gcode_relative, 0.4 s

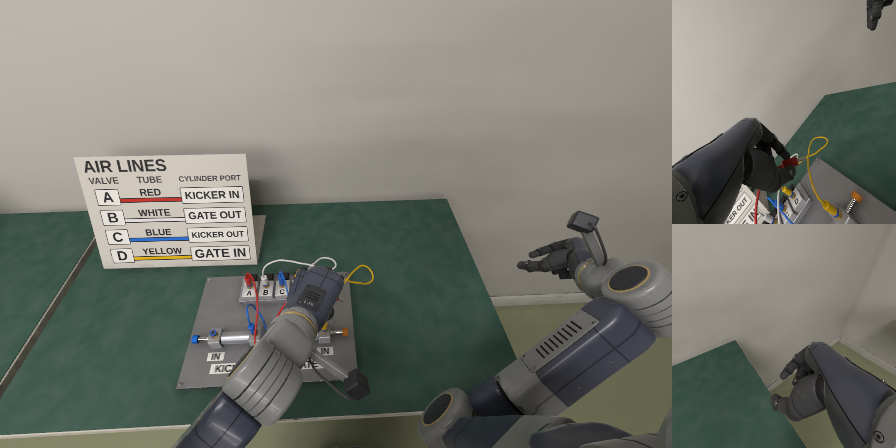R 443 -405 213, 47 33 -82, 57 -82 0, 14, tips 15 27 125, 15 67 126, 7 44 74, -10 40 66, -21 39 60. L 393 -8 196, 46 -9 -88, -79 41 -45, 2, tips 16 -34 124, 16 -58 126, 7 -44 68, -10 -41 60, -21 -40 54. Base. Camera 112 -5 697, 68 -3 -74, -5 -100 0

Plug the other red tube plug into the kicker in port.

T1 G91 G1 X0.0 Y0.3 Z0.1 A0.0 B0.0 C0.0 S13.7
T2 G91 G1 X2.9 Y57.5 Z3.7 A10.3 B-5.3 C-9.9 S0.0
